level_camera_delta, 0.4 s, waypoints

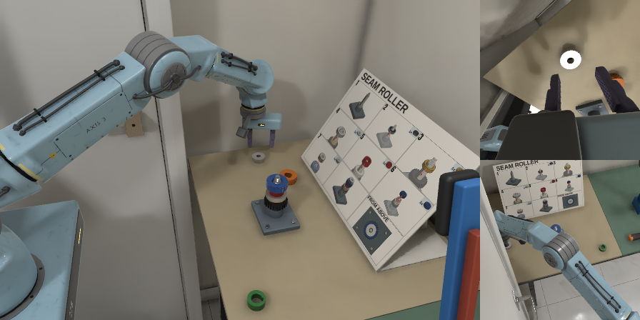R 35 603 902, 0 100 0, 99 0 -10, 49. Base. Camera 668, 0 60 80, 100 0 0

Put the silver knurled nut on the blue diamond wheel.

R500548502500500500500 B500500500
